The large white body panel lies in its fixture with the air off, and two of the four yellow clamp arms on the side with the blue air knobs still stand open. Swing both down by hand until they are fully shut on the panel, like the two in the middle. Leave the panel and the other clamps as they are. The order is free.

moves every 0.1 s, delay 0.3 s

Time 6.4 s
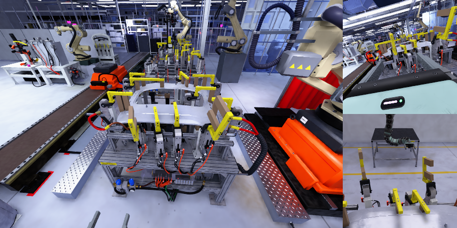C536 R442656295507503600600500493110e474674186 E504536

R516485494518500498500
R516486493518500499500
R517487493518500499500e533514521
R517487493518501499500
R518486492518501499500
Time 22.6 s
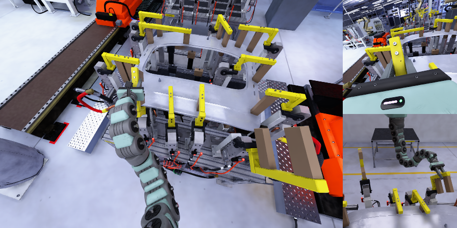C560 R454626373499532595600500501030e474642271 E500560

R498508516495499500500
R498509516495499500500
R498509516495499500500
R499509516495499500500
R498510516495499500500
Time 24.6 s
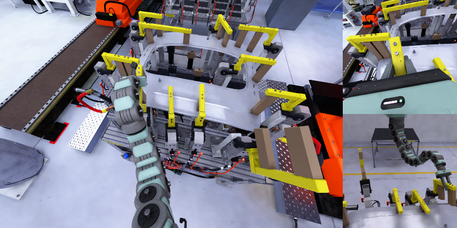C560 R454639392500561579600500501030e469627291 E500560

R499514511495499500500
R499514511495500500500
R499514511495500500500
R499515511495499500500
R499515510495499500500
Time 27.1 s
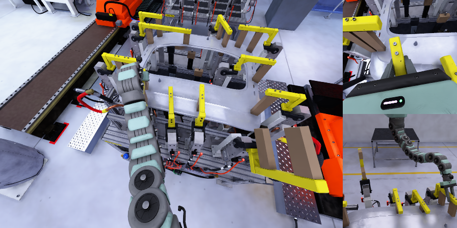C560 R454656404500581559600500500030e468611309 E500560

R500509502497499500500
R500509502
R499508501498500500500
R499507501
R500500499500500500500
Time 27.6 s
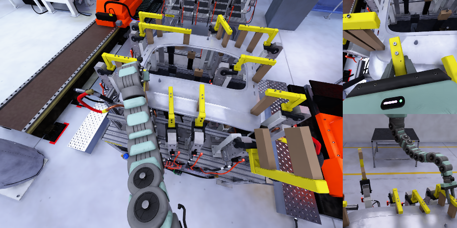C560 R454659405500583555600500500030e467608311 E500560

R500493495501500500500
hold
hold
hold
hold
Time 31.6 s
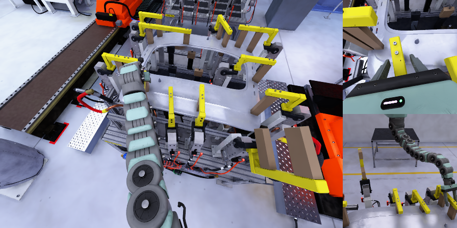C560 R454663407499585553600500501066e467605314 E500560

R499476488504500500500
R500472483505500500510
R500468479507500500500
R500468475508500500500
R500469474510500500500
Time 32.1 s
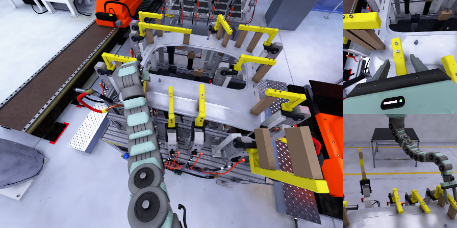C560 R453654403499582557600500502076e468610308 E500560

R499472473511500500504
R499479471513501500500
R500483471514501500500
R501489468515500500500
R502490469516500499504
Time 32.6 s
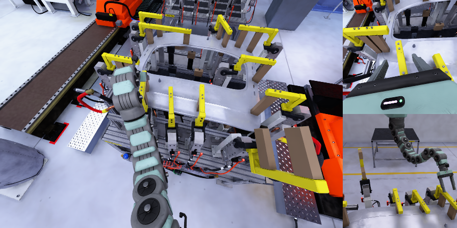C560 R453639391498572569600501502080e468619297 E500560

R500492467517501499500
R499493467518501500500
R499497465518500500500
R500498465518500500505
R502498464517500500500
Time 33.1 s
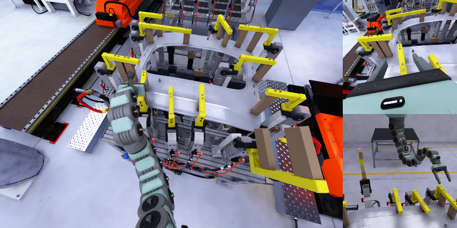C560 R454632372499547588600500501084e472639272 E500560

R502498463517500500500
R503500462516500500500
R502501461515500500504
R501501462515500500500
R500502462515500500500
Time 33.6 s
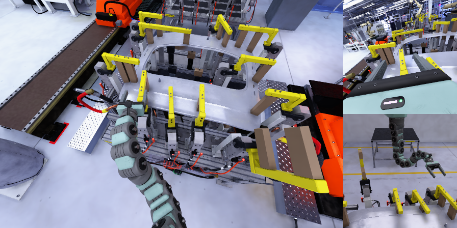C560 R454630356499522597600500501089e479653252 E500560

R500503461514500500500
R500503461513500500504e517517460
R499502461513500500500
R500502461512500500500
R499503460512500500500
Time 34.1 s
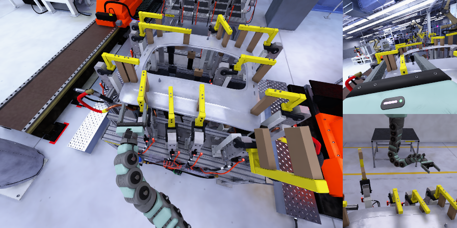C560 R455631333499495600600500501097e489666225 E500560

R499503458512500500505
R497502457512500500500
R498503457511500500500
R497501457511501501500
R497501456511501501504
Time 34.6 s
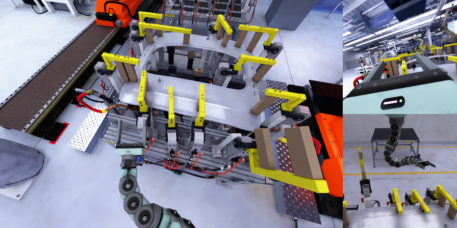C560 R455633312498474597600500502102e503671215 E500560

R496502455511502501500
R498503455511502500500e499511494
R498501457510501501500e497512482
R500502462508501501504e497510477
R500501469507501501500e496508478
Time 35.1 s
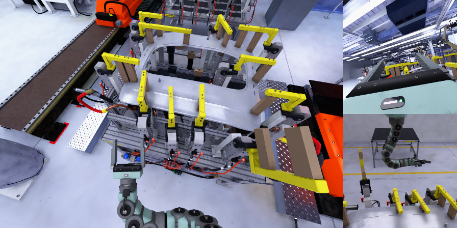C560 R453634289498456590600499502106e509675216 E500560

R500500477506501500500e497505480
R500501487
hold
hold
R500500500
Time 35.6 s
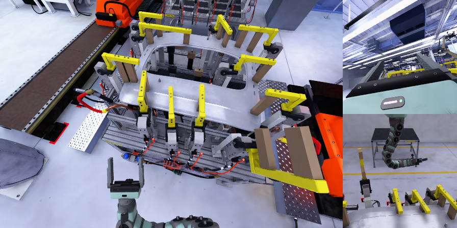C560 R454635274499445584600500501110e509678207 E500560

hold
B500498500
B498493500
B496486500
B494479500
B493472500
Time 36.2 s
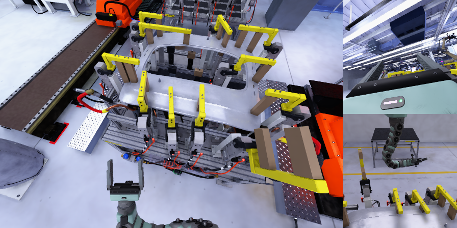C560 R453635273499444583600500501110e509678206 E500560

B491465501
B490458501
B488453501
B487448501
B485443501
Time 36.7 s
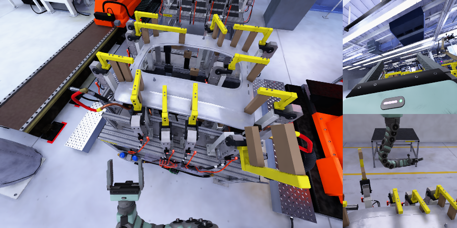C560 R453635273499444583600500501110e511678205 E500560

B484439500
B484436500
B483434501
B483432501
B482431501
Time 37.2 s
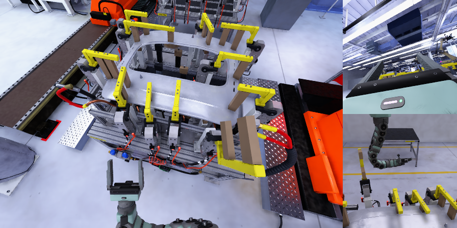C560 R453635273499445583600500501110e509678206 E500560

B482431501
B482431501
B483433501
B484435501
B485438501
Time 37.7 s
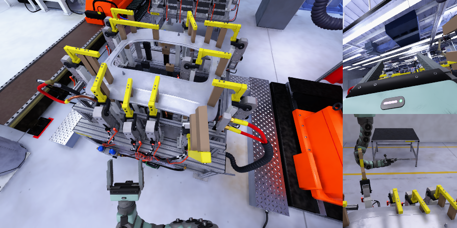C560 R453635273499445583600500501110e512678205 E500560

B485442501
B486446501
B487451501
B489457501
B491463500
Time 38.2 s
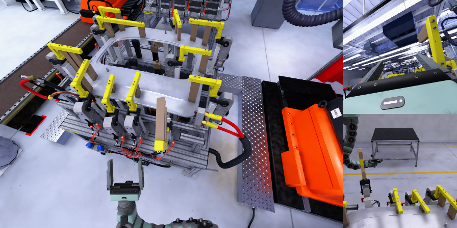C560 R453635273499445583600500501110e511678205 E500560

B492469500
B494476500
B496483500
B497491500
hold
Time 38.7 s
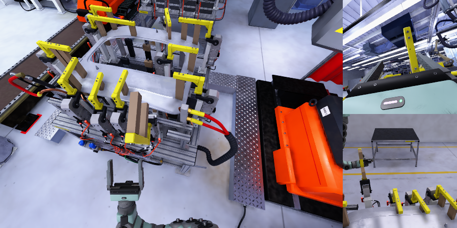C560 R454635273499445583600500501110e509678206 E500560

hold
hold
hold
R502497503501500500500
R504494507503500500495
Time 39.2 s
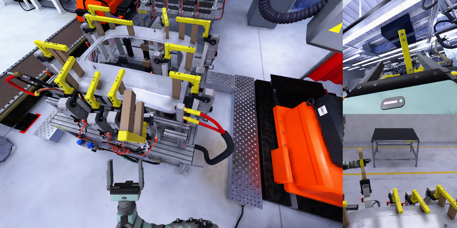C560 R453635273499445583600500501110e509678206 E500560

R506491512504501500500
R508489514505501500484
R509488516506501500500
R510486518507500500483
R508486518508500501500
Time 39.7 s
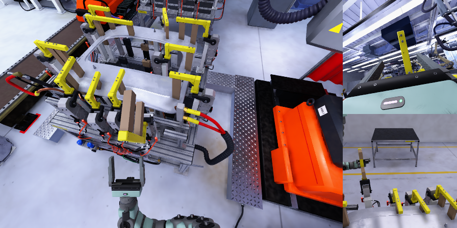C560 R456631277500440580600500500099e510678211 E500560

R508486518508500501486
R505486519508500500500
R504487520507500500487e500496518
R501490519507500500500
R500492517506500500487
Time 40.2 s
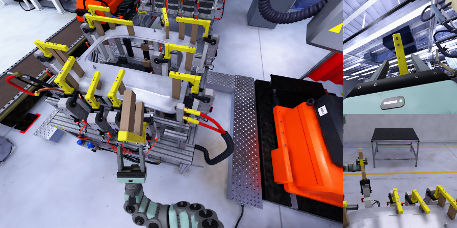C560 R460624287501430571600500500071e514675225 E500560

R500494514505500499500
R499495510504500500500
R499497506
hold
hold
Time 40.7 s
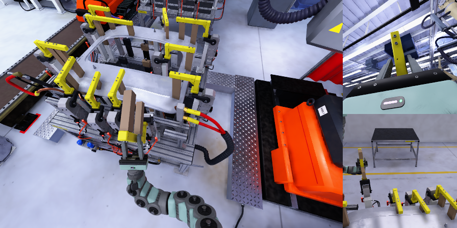C560 R460620295501422563600500499049e512673233 E500560

R500501500500500500460
R500500500500500500460
R500500500500500500460
hold
R500500500500500500460
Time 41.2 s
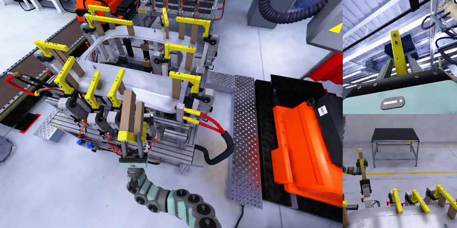C560 R460619296501422563600501500049e512673234 E500560

R500500499500500500464
hold
hold
hold
hold
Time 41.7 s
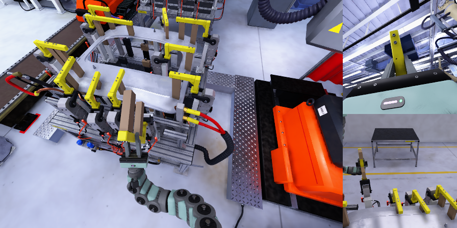C560 R460620296501422563600500499030e512673234 E500560

R499498501499500500500
R499497503
R500495505497500500500
R500493507496500500500
R501491510495500500500
R501489512495500500500
R501488514495500500500
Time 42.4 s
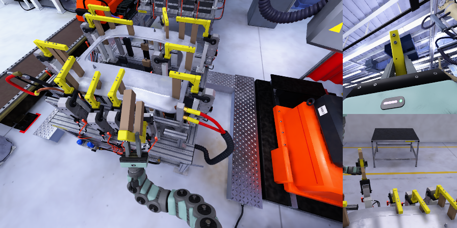C560 R461619296501423563600500499030e512673234 E500560

R500488514495500500500
R500488514495500500500
R500488514495500500500
R501488515495500500500
R501488516495500500500
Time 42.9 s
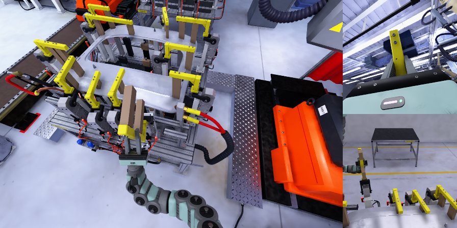C560 R461617299501427568600500499030e513671233 E500560

R501488516496500500500e497496496
R501488516496500500500
R501488516496500500500
R501489516496500500500
R501489516496500500500
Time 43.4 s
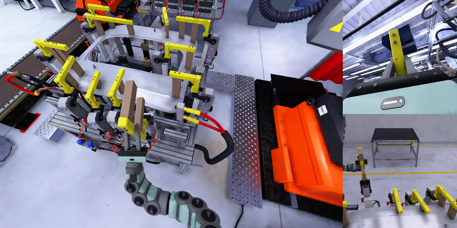C560 R461615303501433574600500499030e512669231 E500560

R501490516496500500500
R501490517497500500500
R501490517497500500500
R500490518496500500500
R499490518496500500500
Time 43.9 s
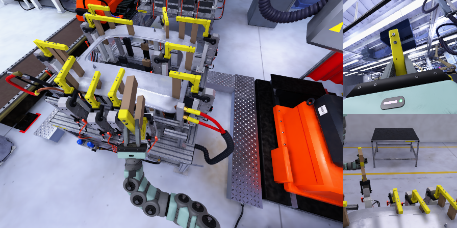C560 R461612308501438579600500499030e510668230 E500560

R500490519496500500500
R500490520496500500500
R500490520496500500500
R500490520496500500500
R500491521496500500500
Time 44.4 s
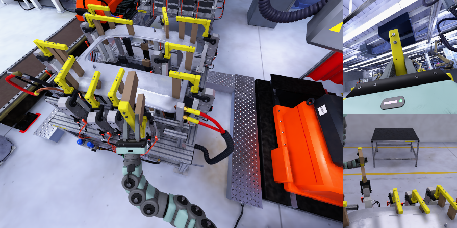C560 R461610313501445584600500499030e506667228 E500560

R500491521496500500500
R500491521496500500500
R501492521496500500500
R501492521496500500500
R501492521496500500500
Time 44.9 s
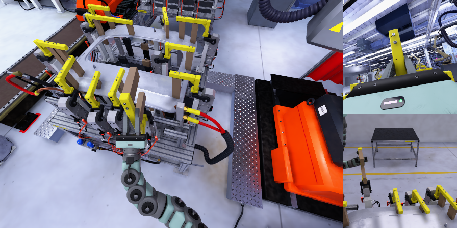C560 R461608319501453588600500499030e501667227 E500560

R501493522496500500500e482497506
R501492522496500500500
R501493523496500500500
R501493522496500500500
R501494522497500500500
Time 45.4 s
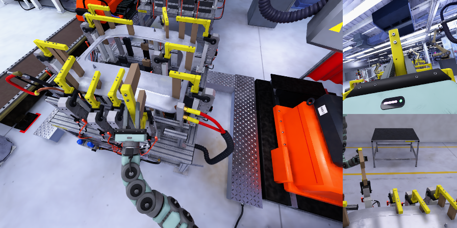C560 R461607324501460592600500499030e496666227 E500560

R501494522497500500500
R500495522497500500500
R500496522497500500500
R500497521497500500500
R500497521497500500500
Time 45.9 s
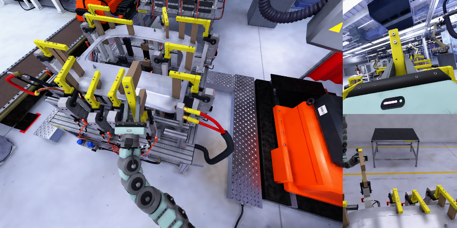C560 R461606331501469595600500499030e491663231 E500560

R501498521497500500500
R501498522497500500500
R501498522497500500500
R501498522497500500500
R500499520497500500500
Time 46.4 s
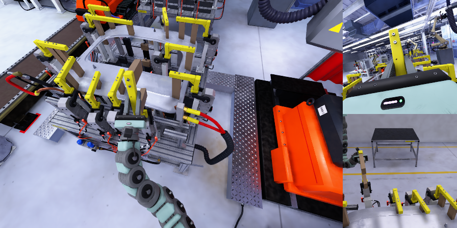C560 R461605337501478598600500499030e489659239 E500560

R500499517498500500500
R500499513
hold
hold
hold
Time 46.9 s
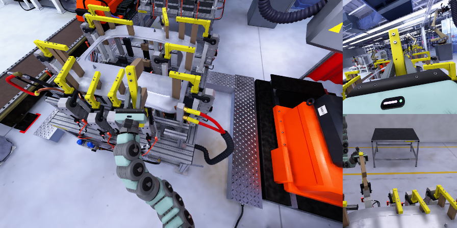C560 R461606343501485599600500499030e488656244 E500560

hold
R500499508501500500500
R500499511500500500500
R500499514498500500500
R500500517497500500500
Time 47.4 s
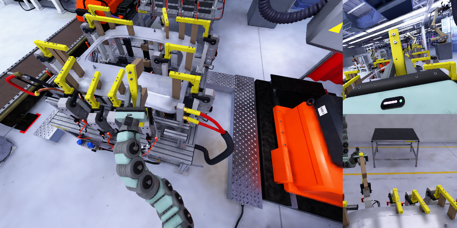C560 R461606344501486599600500499030e488656245 E500560

R500500520496500500500
R500501523495500500500
R500502525494500500500
R500503526494500500500
R500503527494500500500
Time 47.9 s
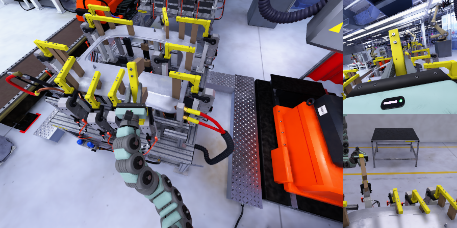C560 R461606349501492600600500499030e487652251 E500560

R500504527494500500500
R500504527494500500500
R499504526495500500500
R499505526495500500500
R500505526495500500500
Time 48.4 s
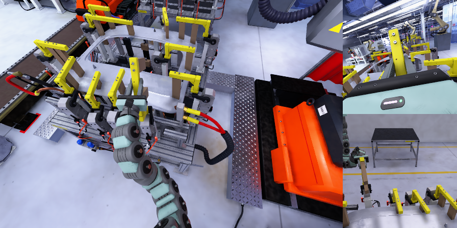C560 R461608357501504600600500499030e484647260 E500560

R500506526495500500500
R500506525495500500500
R499507525495500500500
R499507525495500500500
R500508524495500500500
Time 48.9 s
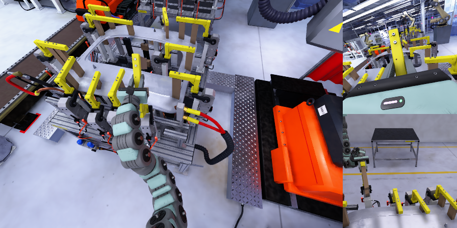C560 R461610364501515599600500499030e482642266 E500560

R500508524495500500500
R500509524495500500500
R499509524495500500500
R500510523495500500500
R500511523495500500500
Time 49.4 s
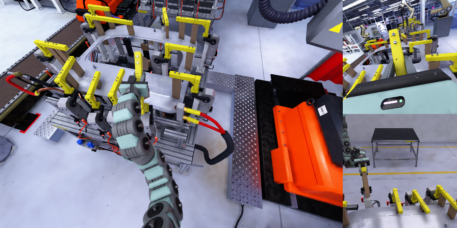C560 R461614373501527596600500499030e479636275 E500560

R501511523495500500500
R501511522495500500500
R501511521495500500500
R501512520495500500500
R501512520495500500500
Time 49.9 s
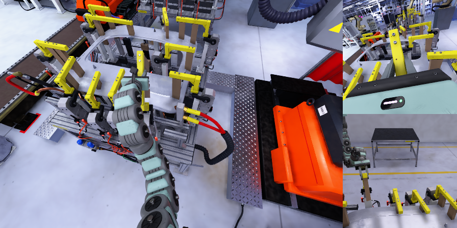C560 R461618380501538592600500499030e477632282 E500560

R501512520495500500500
R500513520495500500500
R500514519494500500500
R500515519494500500500
R500516518494500500500
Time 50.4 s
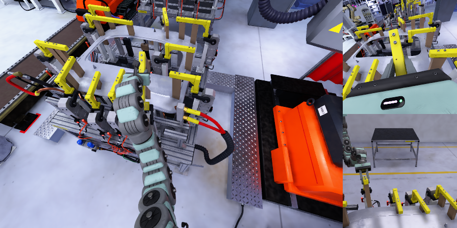C560 R461623387501548588600500499030e476627288 E500560

R500516518494500500500
R500517518494500500500
R500517517494500500500
R500517516495500500500
R500517516495500500500
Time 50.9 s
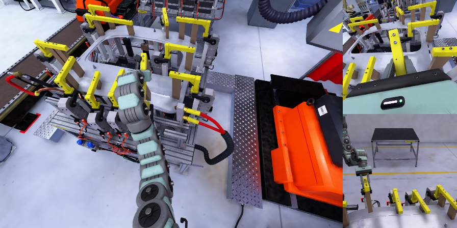C560 R461629393501558581600500499030e474622295 E500560

R500518515495500500500
R500518515495500500500
R500519514495500500500
R500519513495500500500
R500519512495500500500
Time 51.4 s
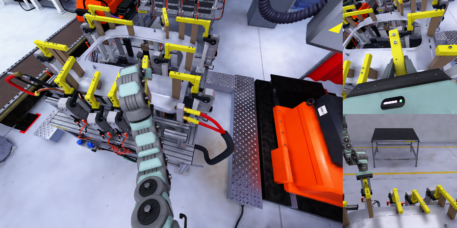C560 R461636398501567574600500499030e473617301 E500560

R500518511495500500500
R500516510496500500500
R500514508497500500500
R500511506498500500500
R500508504499500500500
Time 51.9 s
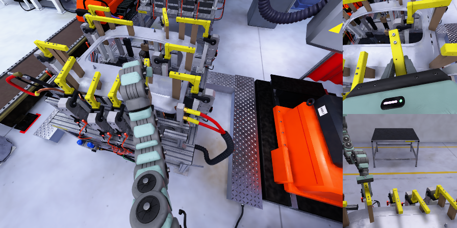C560 R461642402501574567600500499030e473613305 E500560

hold
hold
hold
hold
R500503502501500500500
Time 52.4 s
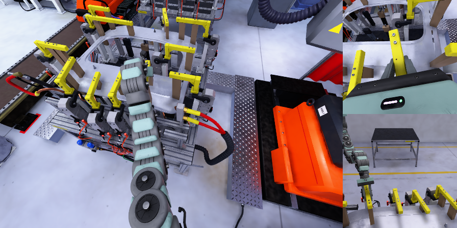C560 R461646404501578563600500499030e472610308 E500560

R500504503500500500500
R500506504500500500500
R500506504499500500500
R500507504499500500500
R500507504499500500500
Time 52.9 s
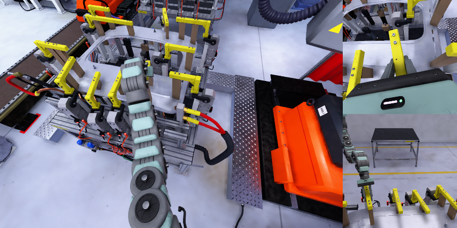C560 R461647404501578562600500499030e472609309 E500560

R500506504499500500500
R500506504499500500500
R500506504499500500500
R500499501501500500500
R500498501501500500500
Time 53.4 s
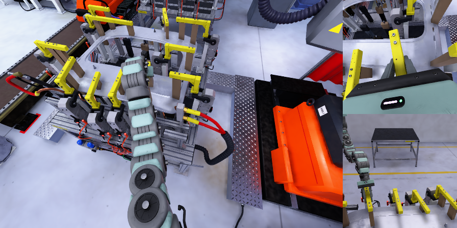C560 R461650406501581559600500499029e472607310 E500560

R500499501500500500500
R500501501
R500502502499500500500
hold
hold
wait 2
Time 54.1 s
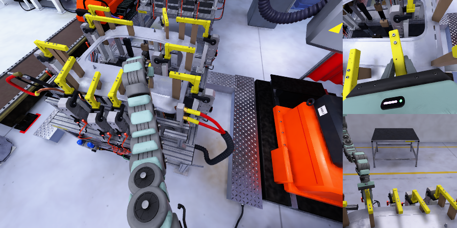C560 R461651407501582557600500499030e472606312 E500560

hold
R500504502
R500505503
R500506503
R500507504
R500508504
hold
hold
hold
hold
R500505502
R499502500499500500536
R499502499
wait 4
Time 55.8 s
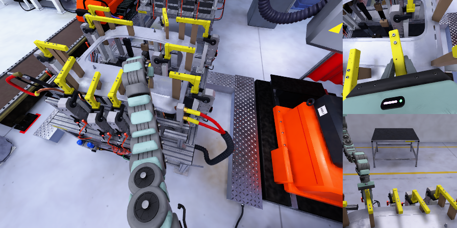C560 R461652407501582557600500499031e472606312 E500560

R500500500
hold
R500499499500500500506
R500493496501500500500
R499485491503500500509
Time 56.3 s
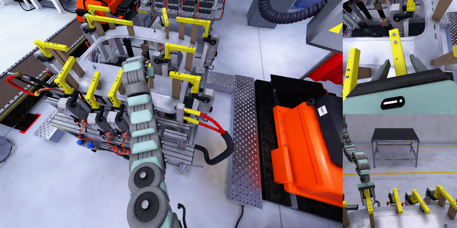C560 R461652407501583557600500499066e472605312 E500560

R499476487505500500500
R499473483506500500512
R500470480507500500500
R500468477509500499500
R501472475511500499500
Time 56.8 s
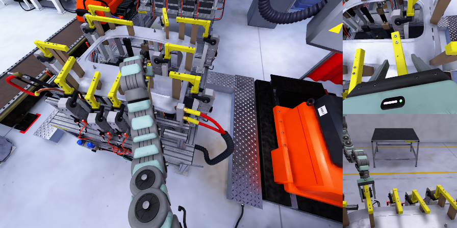C560 R461644402501580561600500499078e472608309 E500560

R500476474513500500505
R500483472514500500500
R498485471515500499503
R499489470516500499500
R500492470517500500503
